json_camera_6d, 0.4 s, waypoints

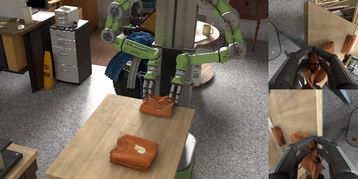R 79 40 1911, -18 97 -18, 28 22 93, 0, tips 19 -4 147, 18 5 147, -18 9 145, -18 -9 144. L 228 67 1868, -27 95 -16, -21 -22 -95, 0, tips 18 2 147, 18 -7 148, -18 -7 148, -18 12 148. Base. Camera 1024, 1 -86 -50
{"right": {"position": [0.079, 0.040, 1.911], "rotation": [-0.945, -0.116, 0.307, 0.276, 0.222, 0.935], "gripper": 0.000, "thumb": [0.019, -0.004, 0.147], "index": [0.018, 0.005, 0.147], "middle": [-0.018, 0.009, 0.145], "ring": [-0.018, -0.009, 0.144]}, "left": {"position": [0.228, 0.067, 1.868], "rotation": [0.940, 0.226, -0.255, -0.207, -0.215, -0.954], "gripper": 0.000, "thumb": [0.018, 0.002, 0.147], "index": [0.018, -0.007, 0.148], "middle": [-0.018, -0.007, 0.148], "ring": [-0.018, 0.012, 0.148]}, "base": [0.000, 0.000, 0.000]}

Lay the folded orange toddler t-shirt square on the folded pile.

{"right": {"position": [0.052, -0.032, 1.784], "rotation": [-0.943, -0.123, 0.310, 0.329, -0.199, 0.923], "gripper": 0.000, "thumb": [0.019, 0.023, 0.129], "index": [0.018, -0.035, 0.119], "middle": [-0.018, -0.024, 0.124], "ring": [-0.018, 0.023, 0.124]}, "left": {"position": [0.202, -0.003, 1.741], "rotation": [0.942, 0.227, -0.246, -0.293, 0.204, -0.934], "gripper": 0.000, "thumb": [0.018, -0.025, 0.128], "index": [0.018, 0.033, 0.119], "middle": [-0.018, 0.033, 0.119], "ring": [-0.018, -0.030, 0.120]}, "base": [0.000, 0.000, 0.000]}
